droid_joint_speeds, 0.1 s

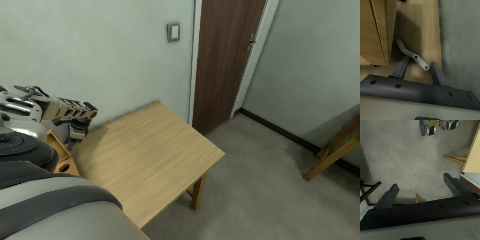R joints 153 64 -110 109 -51 115 -130, 302 -296 466, 0 0 -100, 0 100 0, 110. L joints 46 76 -95 48 80 -77 -42, 143 715 16, -65 27 -71, 39 92 0, 53. Torso joints 459. Base. Head 34 42. Camera 109 47 539, 62 42 -66, 57 -82 0

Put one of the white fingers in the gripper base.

[0.00, 0.00, 0.00, 0.00, 0.00, 0.00, 0.00, 0.00, 0.00, 0.00, 0.00, 0.00, 0.01, -0.02, -0.01, 0.57, 0.000, 0.000, 0.000, 0.00, 0.00, 0.00]
